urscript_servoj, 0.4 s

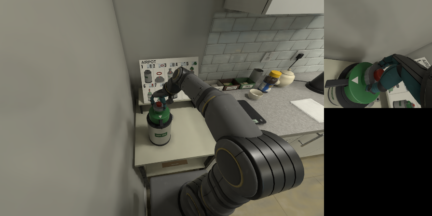R joints -19 -5 -14 106 29 56 -57, 437 110 1074, -2 -1 -100, 65 76 -2, 52, tips 12 6 105, 18 70 105, 4 71 105. Torso joints 505. Base. Camera 20 149 1480, 70 -9 -71, -13 -99 0
servoj([-0.3281, -0.0920, -0.2447, 1.8549, 0.5054, 0.9709, -0.9868])
rq_move(91)
set_thumb([0.012, 0.006, 0.105])
set_index([0.018, 0.070, 0.105])
set_middle([0.004, 0.071, 0.105])
set_torso([0.505])
set_base([0.000, 0.000, 0.0000])

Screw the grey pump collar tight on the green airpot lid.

servoj([-0.1317, -0.2068, 0.2090, 1.9673, -0.2933, 0.8048, 0.5661])
rq_move(138)
set_thumb([0.014, 0.015, 0.105])
set_index([0.018, 0.063, 0.105])
set_middle([0.004, 0.065, 0.104])
set_base([0.000, 0.000, 0.0001])
